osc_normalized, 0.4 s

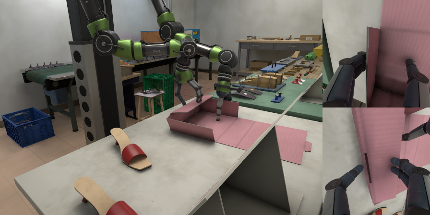R 464 33 894, 36 0 -93, 93 1 36, 63, tips 0 -39 145, 12 41 147, -12 41 147. L 580 157 834, 1 25 -97, 0 -97 -25, 74, tips 0 78 144, 12 -13 147, -12 -13 146. Base. Camera 924 -817 1213, -56 76 -34, 81 58 -4

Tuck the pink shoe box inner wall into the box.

[0.011, -0.003, -0.044, 0.001, 0.046, -0.005, 0.04, 0.000, 0.000, 0.000, 0.000, -0.008, -0.001, 0.000, -0.019, -0.001, -0.002, 0.003, -0.003, 0.000, 0.000, 0.000, -0.13, 0.000, 0.000, 0.000, 0.000, 0.000, 0.000, 0.000, 0.000, 0.000, 0.000, 0.000, 0.000]
